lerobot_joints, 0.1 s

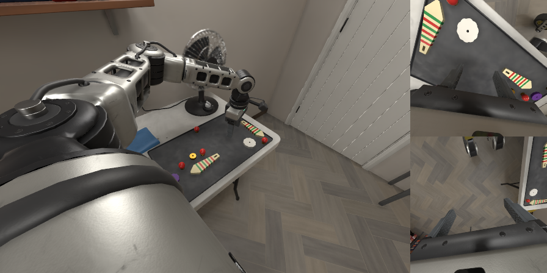R joints 103 32 -67 101 -71 116 -104, 385 -121 1138, 0 0 -100, 0 100 0, 110. L joints 85 54 -101 85 88 -75 138, 487 323 842, 0 0 -100, -96 -29 0, 69. Torso joints 392. Base. Head 49 46. Camera 93 61 1267, 46 52 -72, 75 -66 0
{"right_j1.pos": 103.5, "right_j2.pos": 31.9, "right_j3.pos": -67.5, "right_j4.pos": 101.1, "right_j5.pos": -71.4, "right_j6.pos": 116.1, "right_j7.pos": -104.2, "right_grip.pos": 100, "left_j1.pos": 85.2, "left_j2.pos": 54.0, "left_j3.pos": -101.2, "left_j4.pos": 85.1, "left_j5.pos": 88.4, "left_j6.pos": -74.8, "left_j7.pos": 138.2, "left_grip.pos": 62, "t1.pos": 392.4, "forward.pos": 0.0, "left.pos": 0.0, "turn_left.pos": 0.0, "pan.pos": 48.7, "tilt.pos": 45.9}

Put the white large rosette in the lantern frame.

{"right_j1.pos": 103.5, "right_j2.pos": 32.0, "right_j3.pos": -67.5, "right_j4.pos": 101.1, "right_j5.pos": -71.3, "right_j6.pos": 116.1, "right_j7.pos": -104.2, "right_grip.pos": 100, "left_j1.pos": 83.8, "left_j2.pos": 45.6, "left_j3.pos": -100.0, "left_j4.pos": 76.0, "left_j5.pos": 89.2, "left_j6.pos": -75.1, "left_j7.pos": 135.9, "left_grip.pos": 62, "t1.pos": 392.3, "forward.pos": -0.1, "left.pos": 0.0, "turn_left.pos": 0.0, "pan.pos": 48.6, "tilt.pos": 45.9}
